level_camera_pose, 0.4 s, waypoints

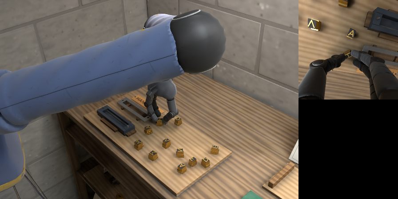R -3 777 1007, -7 100 2, -76 -7 65, 17, tips 0 -19 177, 15 17 179, -15 25 178. Camera 829, -4 57 82, 100 6 0
R499694502493600502424493565017t500500500i500500500m500500500

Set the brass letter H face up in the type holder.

R499693502493600502424494565002t500505498i500494498
